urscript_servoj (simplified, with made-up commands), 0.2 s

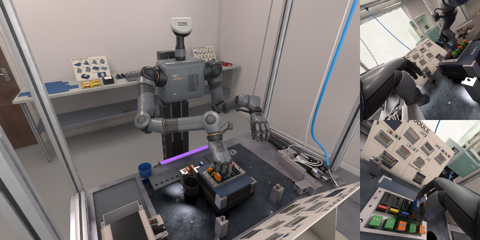R joints 45 27 -46 92 18 -85 63, 657 -74 137, 0 0 -100, 99 -17 0, 12, tips 16 26 123, 25 64 124, 6 45 64, -14 43 56. L joints -4 13 -2 130 29 -60 -11, 548 205 164, 42 -20 -88, -81 35 -47, 55, tips 17 -11 124, 27 -82 125, 6 -83 125, -16 -84 121. Torso joints 673. Base. Camera 1126 -445 692, -82 33 -47, 38 92 -3
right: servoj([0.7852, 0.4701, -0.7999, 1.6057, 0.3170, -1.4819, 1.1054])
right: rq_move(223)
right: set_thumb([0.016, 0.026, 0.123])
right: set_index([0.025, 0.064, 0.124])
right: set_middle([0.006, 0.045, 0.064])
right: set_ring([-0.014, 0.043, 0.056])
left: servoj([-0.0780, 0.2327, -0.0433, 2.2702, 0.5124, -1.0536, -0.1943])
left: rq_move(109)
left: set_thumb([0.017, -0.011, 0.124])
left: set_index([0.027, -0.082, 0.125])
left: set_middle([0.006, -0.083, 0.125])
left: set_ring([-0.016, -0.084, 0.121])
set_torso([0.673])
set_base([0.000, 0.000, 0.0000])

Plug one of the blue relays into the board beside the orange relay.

right: servoj([0.7732, 0.4638, -0.8105, 1.5809, 0.3115, -1.4541, 1.1079])
right: rq_move(255)
right: set_thumb([0.021, 0.046, 0.117])
right: set_index([0.023, 0.046, 0.117])
right: set_ring([-0.013, 0.043, 0.056])
left: servoj([-0.0717, 0.2330, -0.0430, 2.2622, 0.5130, -1.0540, -0.1936])
left: rq_move(108)
left: set_index([0.027, -0.083, 0.125])
set_base([0.000, 0.000, -0.0002])
